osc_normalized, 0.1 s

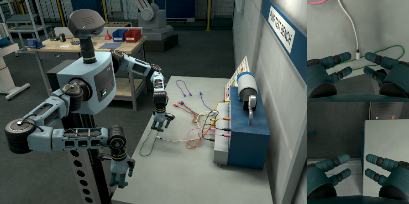R 344 -401 184, 0 0 -100, 1 100 0, 29, tips 19 -22 109, 19 23 109, -19 23 109, -19 -23 109. L 373 94 74, 1 0 -100, -35 -94 0, 25, tips 19 20 109, 19 -20 109, -19 -20 109, -19 20 109. Base. Camera 673 -991 917, -26 83 -50, 96 26 -6

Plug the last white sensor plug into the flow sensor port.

[0.000, 0.000, 0.000, 0.000, 0.000, 0.000, 0.47, 0.000, 0.000, 0.000, 0.000, 0.000, 0.000, 0.000, 0.000, 0.000, 0.000, 0.000, 0.000, -0.001, 0.000, -0.110, 0.000, 0.000, 0.000, 0.71, 0.000, -0.025, -0.021, 0.000, 0.044, -0.027, 0.000, 0.044, -0.027, 0.000, -0.048, -0.027, 0.000, 0.000, 0.000]
